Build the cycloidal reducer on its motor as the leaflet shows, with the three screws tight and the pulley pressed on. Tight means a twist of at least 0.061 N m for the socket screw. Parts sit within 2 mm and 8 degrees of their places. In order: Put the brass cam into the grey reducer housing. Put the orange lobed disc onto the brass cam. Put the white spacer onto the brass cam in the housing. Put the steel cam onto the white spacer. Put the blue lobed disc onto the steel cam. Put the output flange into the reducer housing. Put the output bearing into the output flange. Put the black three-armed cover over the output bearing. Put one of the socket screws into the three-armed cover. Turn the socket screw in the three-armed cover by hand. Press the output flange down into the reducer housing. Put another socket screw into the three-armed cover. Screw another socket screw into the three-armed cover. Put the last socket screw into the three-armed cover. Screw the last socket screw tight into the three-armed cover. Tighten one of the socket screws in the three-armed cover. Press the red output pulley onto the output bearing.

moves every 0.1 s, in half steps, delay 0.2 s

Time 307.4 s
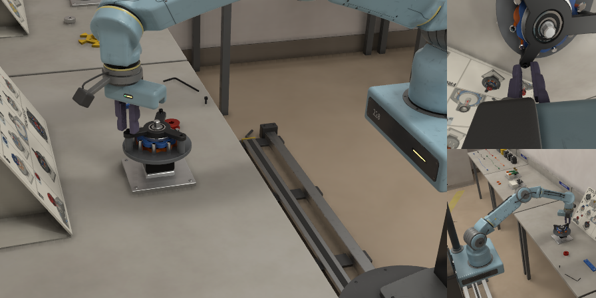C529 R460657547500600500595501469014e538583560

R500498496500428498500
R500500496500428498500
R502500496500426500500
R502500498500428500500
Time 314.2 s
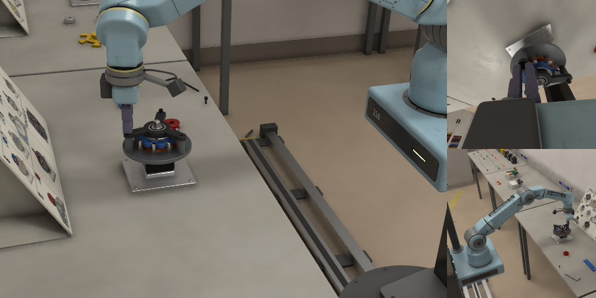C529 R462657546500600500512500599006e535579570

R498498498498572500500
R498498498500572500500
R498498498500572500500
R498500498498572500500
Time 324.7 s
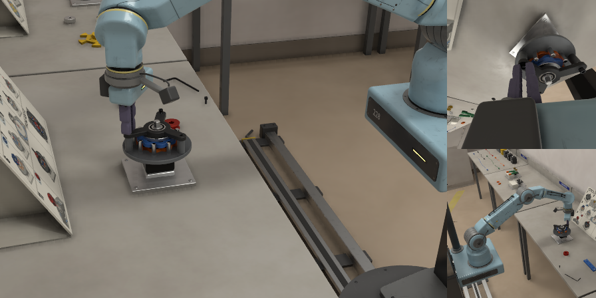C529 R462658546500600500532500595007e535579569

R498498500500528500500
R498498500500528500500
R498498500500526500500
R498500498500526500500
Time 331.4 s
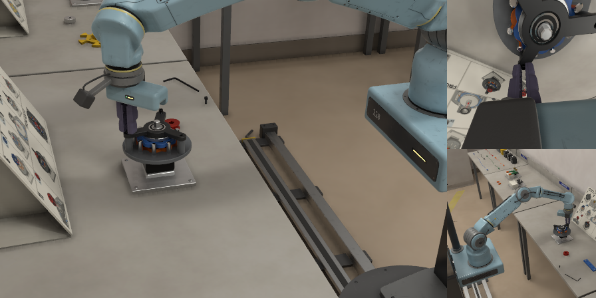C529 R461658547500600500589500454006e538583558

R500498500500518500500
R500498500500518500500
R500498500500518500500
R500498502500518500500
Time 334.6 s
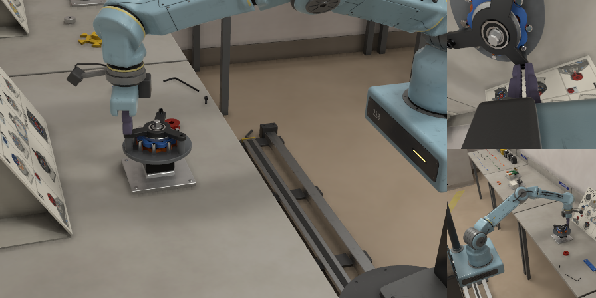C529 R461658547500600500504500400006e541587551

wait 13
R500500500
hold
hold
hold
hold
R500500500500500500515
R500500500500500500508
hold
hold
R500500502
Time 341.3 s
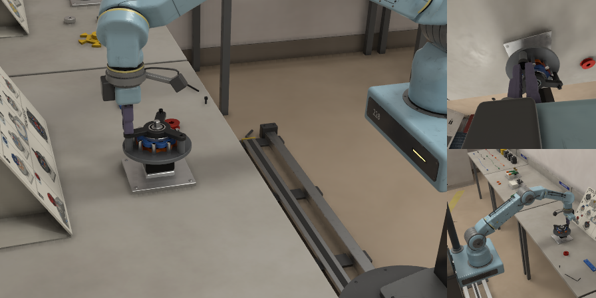C529 R462658546500600500474500597006e534578572

R502500498500520500500
R502500498500524500500
R502502498500524500500
R502502498500524500500
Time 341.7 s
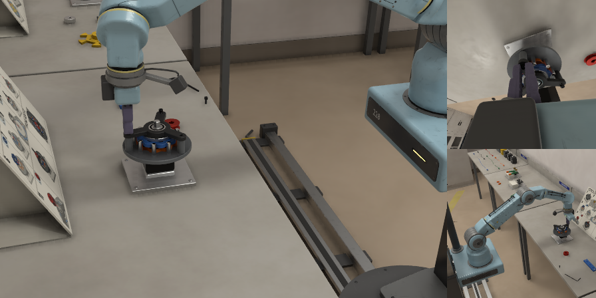C529 R462658546500600500484500599006e534578572

R502502498500524498500
R502502498498522498500
R502502498498522500500
R502502498500524500500
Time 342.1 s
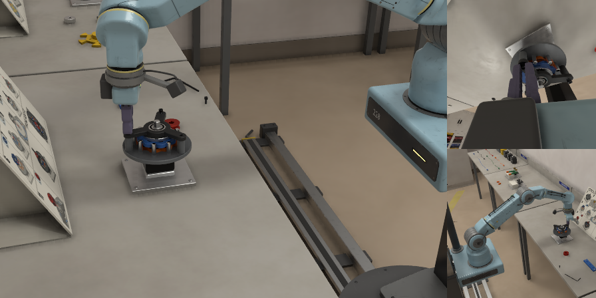C529 R462658546500600500503500600006e535579570

R502500498500524498500
R502500498500524498500
R502500498500524500500
R502500498500524500500
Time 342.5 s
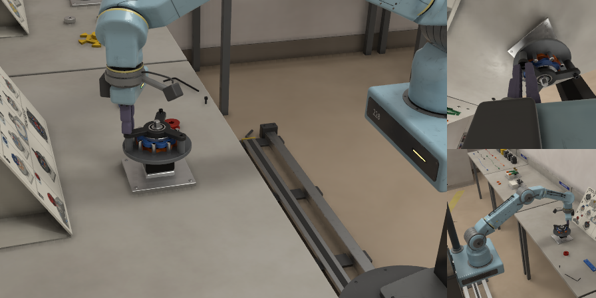C529 R462658546500600500521500598006e535579569

R500500498500524500500
R500500498500522498500
R500500498500522498500
R500500498498524500500
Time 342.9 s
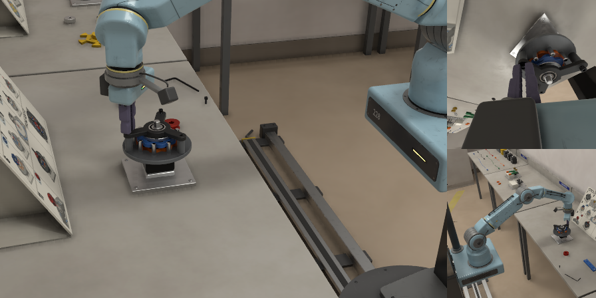C529 R462658546500600500537500593006e535579568

R500500498498524500500
R500500498500522500500
R500500498500522500500
R500500498500524500500
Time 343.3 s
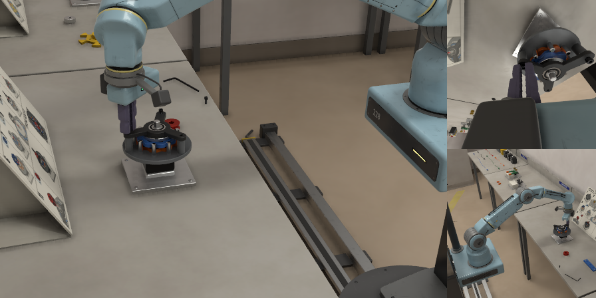C529 R462658546500600500553500585006e536580567

R500500498500524500500
R500500498500524500500
R500500498500524500500
R500500498500522500500
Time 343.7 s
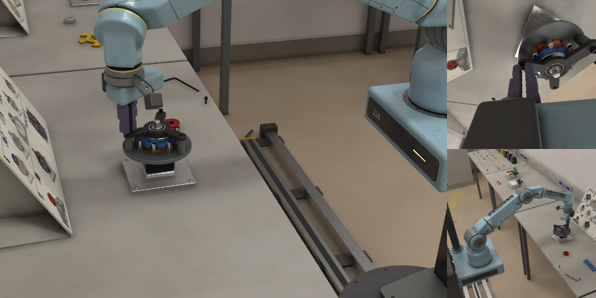C529 R461658546500600500567500574006e536580566

R500500498498522500500
R498500498498524500500
R498500498500522500500
R498500498500516500500
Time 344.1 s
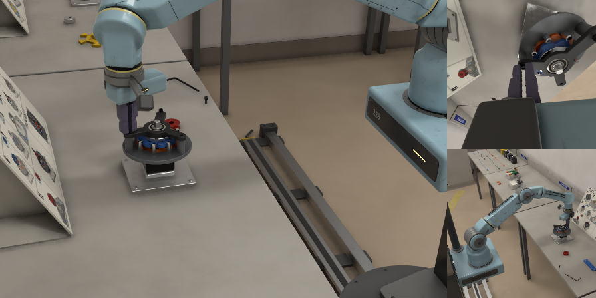C529 R461658546500600500579500562006e536580565

R498500498500510500500
R498500498500508500500
R498500498500508500500
R498500498498508500500
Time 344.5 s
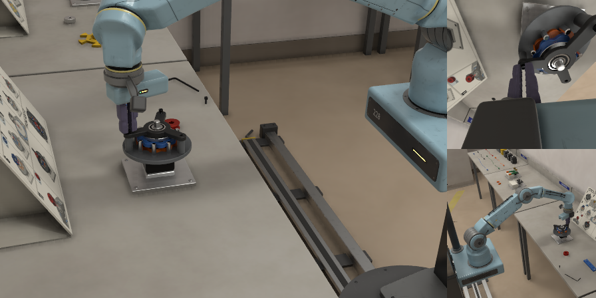C529 R461658546500600500584500555006e536581564

R498500498498510502500
R498500498500514502500
R498500498500520500500
R498500498500522500500
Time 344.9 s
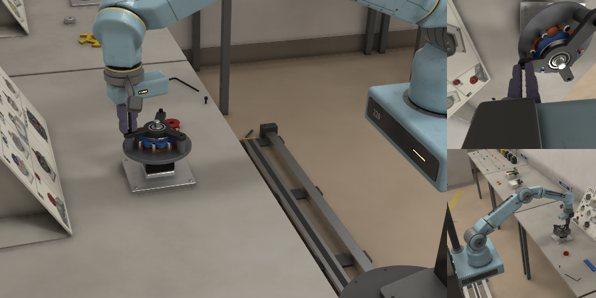C529 R461658546500600500588500547006e537581564

R498500498500522500500
R500500498500518500500
R500500498500512500500
R498500498498508500500
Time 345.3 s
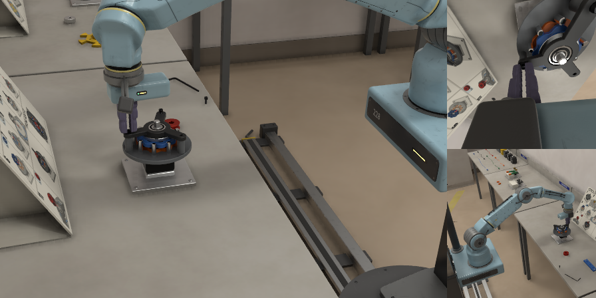C529 R461658546500600500594500533006e537581563

R498500498498508500500
R498500498500508502500
R500500498500508502500
R500500498500508500500
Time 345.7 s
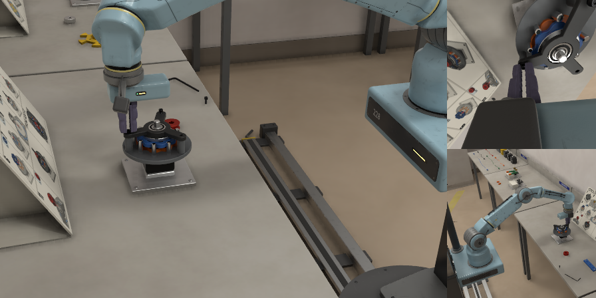C529 R461658546500600500596500527006e537581562

R500500498500508500500
R500500498498508500500
R500500498498508500500
R500500498500508500500
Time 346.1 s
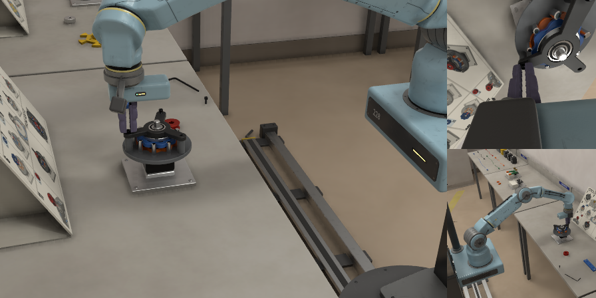C529 R461658547500600500598500521006e537581562

R500500498500508500500
R500500498500508500500
R500500498500506500500
R500500498500508500500
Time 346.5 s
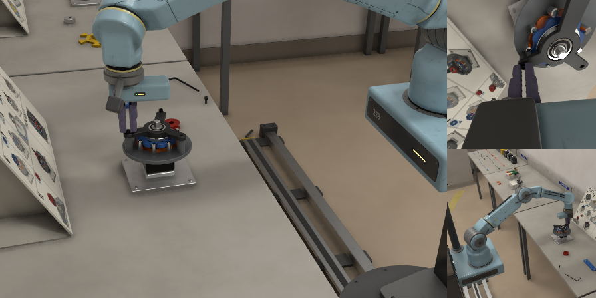C529 R461658547500600500599500516006e537581562

R500500498500508500500
R500500498500508500500
R500500498498508500500
R500500498498508500500
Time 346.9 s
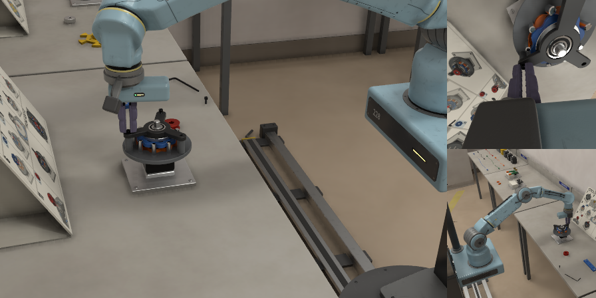C529 R461658547500600501599500510006e537582561

R500500498500508500500
R500500498500508500500
R500500498500508500500
R500500498498508500500
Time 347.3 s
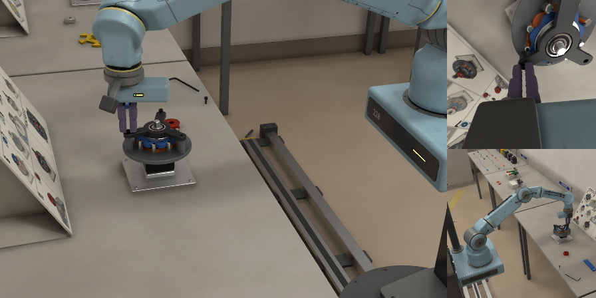C529 R461658547500600501600500504006e538582561

R500500498498508500500
R500500498500508500500
R500500498500508500500
R500500498500508500500
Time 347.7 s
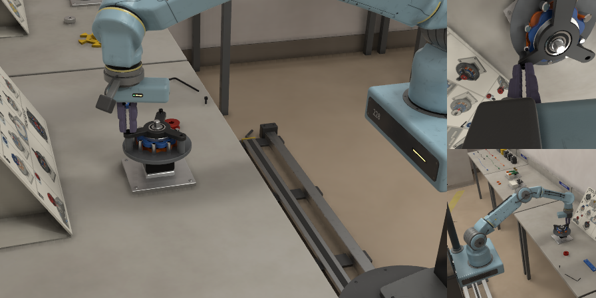C529 R461658547500600500600500499006e538582561

R500500500498508500500
R500500500498508500500
R500500500500510500500
R500500500500514500500
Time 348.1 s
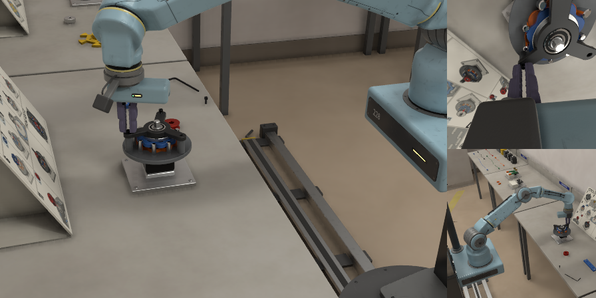C529 R461658547500600500600500493006e538582560

R500500500500520500500
R500500500500524500500
R500500500500522500500
R500500498500512500500
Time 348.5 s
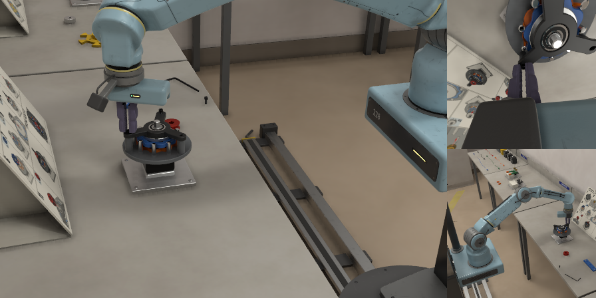C529 R461658547500600500598500479006e538582559

R500500498500504500500
hold
hold
hold
hold
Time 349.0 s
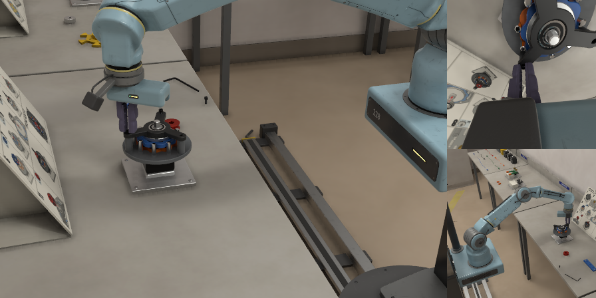C529 R461658547500600500596500473006e538583559

hold
hold
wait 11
R500500500498506500500
R500500500498512500500
